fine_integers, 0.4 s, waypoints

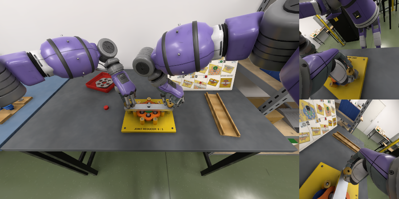R 487 -94 86, 0 0 -100, -11 -99 0, 22, tips 16 28 124, 24 65 125, 6 64 124, -10 43 56. L 490 102 85, 0 0 -100, 72 69 0, 22, tips 14 -28 124, 24 -65 125, 6 -65 125, -10 -43 56. Base. Head 0 45. Camera 181 0 417, 71 0 -71, 0 -100 0
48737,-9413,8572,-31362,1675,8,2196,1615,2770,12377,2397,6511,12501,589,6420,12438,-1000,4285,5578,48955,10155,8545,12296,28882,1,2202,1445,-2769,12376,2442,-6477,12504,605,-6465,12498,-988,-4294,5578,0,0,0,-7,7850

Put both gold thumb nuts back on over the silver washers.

48823,-9405,8473,-31451,1679,4,2798,1698,2417,12395,2448,6926,12513,581,6851,12452,-997,4252,5634,48941,10162,8385,12236,28911,23,2814,1450,-2423,12397,2463,-6916,12517,604,-6911,12514,-987,-4301,5580,2,-4,1,14,7839
